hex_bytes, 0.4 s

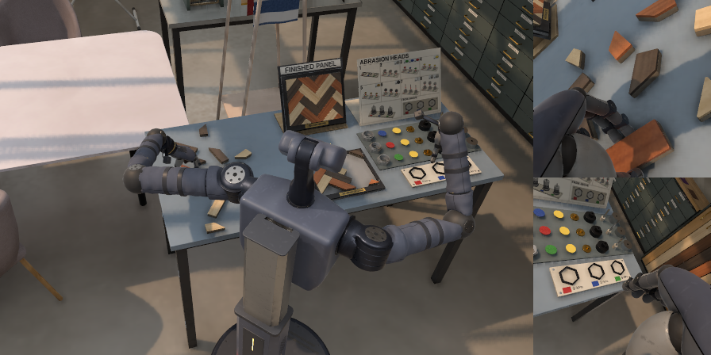R 637 1170 1288, 0 100 0, 52 0 85, 96, tips 15 -12 123, 21 106 124, 4 106 125, -13 107 122, -28 104 102. L -247 1511 1478, 0 100 0, -95 0 -31, 33, tips 15 -20 124, 24 -68 126, 7 -69 125, -10 -40 66, -21 -39 60. Base. Camera 1530, 3 72 69, 100 -5 0

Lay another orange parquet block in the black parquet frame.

8008008008008008000008008008008008008008008008008008008008008008007FF8007CD800800800D5F8137237CE7EE8467E97F685A7DC8018087D78077FA7CE800800800
